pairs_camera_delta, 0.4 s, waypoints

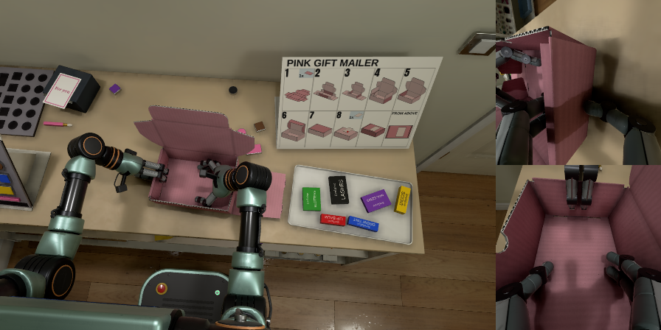R -137 56 1011, -64 11 76, 13 -96 24, 78, tips 0 -46 146, 12 49 147, -12 49 147. L -259 39 1024, 64 35 68, -75 12 65, 14, tips 0 16 130, 12 -15 132, -12 -15 132. Base. Camera 1004, 0 -34 -94

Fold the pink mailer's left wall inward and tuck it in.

R: position x=-51 y=-4 z=+5 rotation rx=+2.1 ry=-11.1 rz=+3.7 grip=+5 thumb thumb_x=+0 thumb_y=-5 thumb_z=+0 index index_x=+0 index_y=+0 index_z=+0 middle middle_x=+0 middle_y=+0 middle_z=+0 | L: position x=+0 y=+0 z=+1 rotation rx=+0.0 ry=+0.2 rz=-0.1 grip=-14 thumb thumb_x=+0 thumb_y=-4 thumb_z=-1 index index_x=+0 index_y=+4 index_z=-3 middle middle_x=+0 middle_y=+3 middle_z=-2 | base forward=+0 left=+0 turn_left=+0.0
